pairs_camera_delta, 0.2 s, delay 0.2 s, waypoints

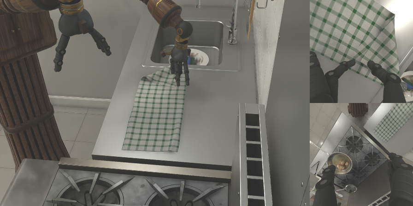R -208 -132 1173, 4 77 64, 80 -41 43, 126, tips 0 -75 145, 23 74 147, 0 74 147, -23 74 147. L 94 -139 1956, -15 80 59, -32 -60 73, 29, tips 0 24 145, 23 -103 129, 0 -22 147, -23 -103 129. Camera 1225, -4 -77 -64

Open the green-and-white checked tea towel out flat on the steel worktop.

R: position x=+0 y=+0 z=+0 | L: position x=+4 y=+10 z=+19 rotation rx=+1.3 ry=+20.0 rz=+13.4 grip=+1 thumb thumb_x=+0 thumb_y=+1 thumb_z=-1 index index_x=+0 index_y=+0 index_z=+0 middle middle_x=+0 middle_y=-1 middle_z=+0 ring ring_x=+0 ring_y=+1 ring_z=+0
